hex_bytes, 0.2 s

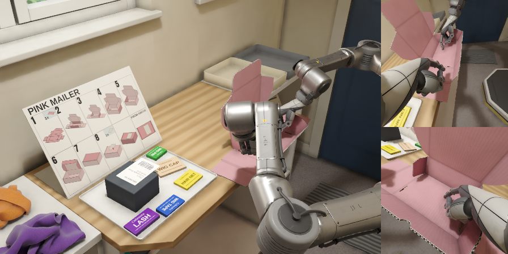R 351 770 1191, 2 93 -36, -87 19 45, 0, tips 27 86 102, 31 118 131, 5 43 70, -11 41 63. L 202 700 935, 24 96 -15, -8 -13 -99, 0, tips 27 -85 102, 31 -119 131, 5 -43 69, -11 -40 63. Base. Camera 1591, 0 52 85, 100 0 0

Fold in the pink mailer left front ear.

800800800800800800FFF8008008008008008008008008008008008008A68708247CC6F4934FFF800800800800800800800800800800800800800800800
